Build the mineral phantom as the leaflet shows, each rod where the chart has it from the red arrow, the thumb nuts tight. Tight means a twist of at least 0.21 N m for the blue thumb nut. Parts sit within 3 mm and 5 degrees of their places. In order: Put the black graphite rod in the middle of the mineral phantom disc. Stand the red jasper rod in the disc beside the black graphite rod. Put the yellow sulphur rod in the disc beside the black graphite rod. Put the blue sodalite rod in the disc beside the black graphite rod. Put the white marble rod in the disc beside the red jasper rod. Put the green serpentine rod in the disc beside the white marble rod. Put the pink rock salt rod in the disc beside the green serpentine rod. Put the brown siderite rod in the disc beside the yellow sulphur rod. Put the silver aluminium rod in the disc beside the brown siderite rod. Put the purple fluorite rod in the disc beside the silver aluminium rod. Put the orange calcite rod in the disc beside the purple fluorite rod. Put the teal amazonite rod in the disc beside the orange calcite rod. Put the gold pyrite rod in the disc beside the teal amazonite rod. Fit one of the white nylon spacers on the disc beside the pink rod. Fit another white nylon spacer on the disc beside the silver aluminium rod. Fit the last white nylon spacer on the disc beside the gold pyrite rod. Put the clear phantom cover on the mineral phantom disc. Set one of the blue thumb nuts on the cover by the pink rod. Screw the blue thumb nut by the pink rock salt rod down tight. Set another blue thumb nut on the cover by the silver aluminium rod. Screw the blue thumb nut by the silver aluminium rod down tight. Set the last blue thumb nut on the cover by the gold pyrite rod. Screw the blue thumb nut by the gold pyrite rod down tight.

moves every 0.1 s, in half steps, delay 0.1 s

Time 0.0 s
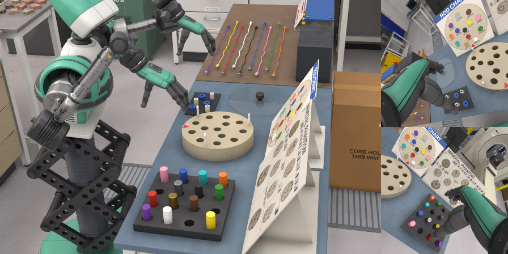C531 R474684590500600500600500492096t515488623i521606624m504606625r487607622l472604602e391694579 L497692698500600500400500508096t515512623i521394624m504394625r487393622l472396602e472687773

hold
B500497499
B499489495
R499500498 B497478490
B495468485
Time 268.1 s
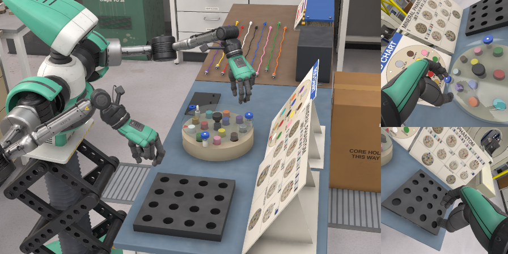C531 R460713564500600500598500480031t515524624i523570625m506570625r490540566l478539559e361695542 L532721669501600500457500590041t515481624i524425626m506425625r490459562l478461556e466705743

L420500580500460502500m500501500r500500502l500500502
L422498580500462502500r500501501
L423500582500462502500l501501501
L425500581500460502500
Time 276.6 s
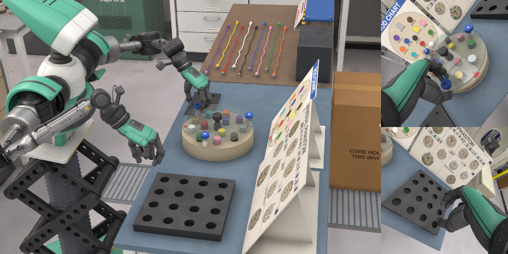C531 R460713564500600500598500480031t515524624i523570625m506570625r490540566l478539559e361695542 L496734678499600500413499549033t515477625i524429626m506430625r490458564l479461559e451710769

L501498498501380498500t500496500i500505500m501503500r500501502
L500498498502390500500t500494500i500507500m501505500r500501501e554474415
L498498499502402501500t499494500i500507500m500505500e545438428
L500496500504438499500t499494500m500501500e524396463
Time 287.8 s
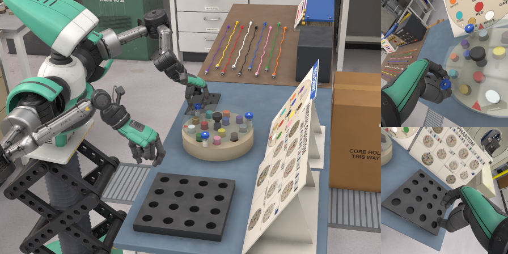C531 R460713564500600500598500480031t515524624i523570625m506570625r490540566l478539559e361695542 L497735677499600500406499465020t515470624i524436625m506435625r491460564l479460558e462683751

L498498500500620500500t501482495i498511497r500500497l500500498e442522596
L498498500498620500500t501481494l500500498
L500498500498618500500t500483495r499500497l500500498
L500498500498612500500t500484495m501507498l500499498e466518541
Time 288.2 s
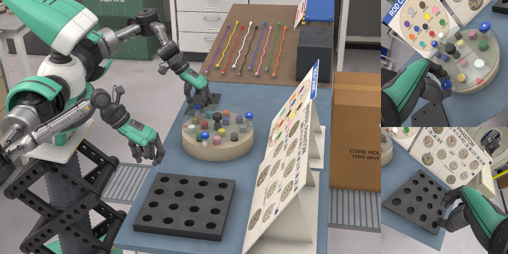C531 R460713564500600500598500480031t515524624i523570625m506570625r490540566l478539559e361695542 L496734678499600501410498544020t516470624i524436626m505435625r491460561l479460555e452687769

L500498500498608499500t500485495i499510497m501506498r500499497l500499498
L500498500498606500500l500499498
L502498500498606500500t501486496i499509497r500499498l500499498
L500498500498608500500m500505498
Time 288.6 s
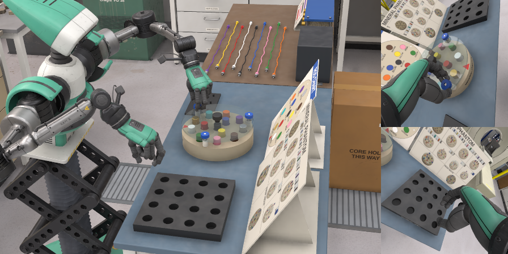C531 R460713564500600500598500480031t515524624i523570625m506570625r490540566l478539559e361695542 L497734678500600502464498593020t515471624i524437626m506435625r490459558l478459552e448691774

L500498500498614500500t501486496r499499499l500499499e545514448
L500498498500620500500t500486496i498508498
L500498498500622500500
L498498499500604500500t500492498i499505499m500503499e549504419
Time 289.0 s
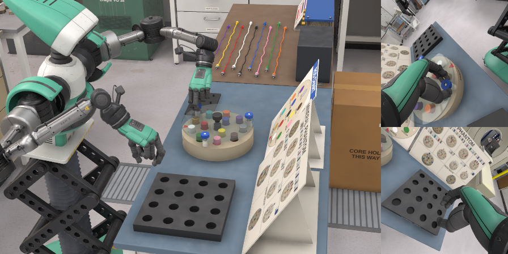C531 R460713564500600500598500480031t515524624i523570625m506570625r490540566l478539559e361695542 L497734678501600500540499591020t516471624i524437626m506435625r490458557l478458551e456694765

L498498499500562502500t500499500i500501500m500501500
L498498499502504500500t500501500i500499500m500499500
L498500500502442500500t499501500i500498500m500498500
L500500502502400500500t499500499i500497499m500497500e454492576
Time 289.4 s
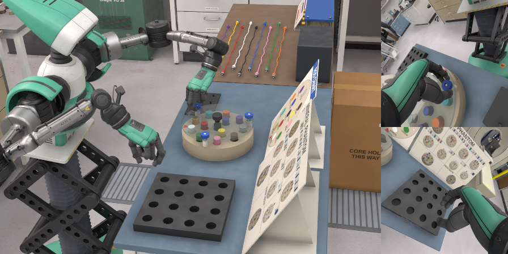C531 R460713564500600500598500480031t515524624i523570625m506570625r490540566l478539559e361695542 L497734678500600500565500576024t516474625i524436626m506435625r490458557l478458551e462695755

L499500502500382500500t500501499i500497499m500496500
L498498500500380500500t500503500i500495500m500496500r500500502l500501501
L498498500500386500500t500503500l501502505
L498500500500392498500r500501506l500502503e462476538
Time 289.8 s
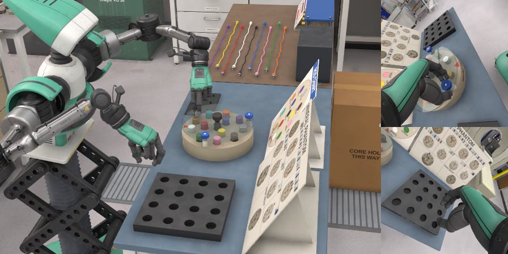C531 R460713564500600500598500480031t515524624i523570625m506570625r490540566l478539559e361695542 L497734678500600501493499600030t515476624i524432625m506431625r490458558l478458552e452693769

L498500500500394498500r500501504l501502505
L500498498500394498500l500501504
L500502500500392500500r500500502l501501504
L501498498500388498500r500500502
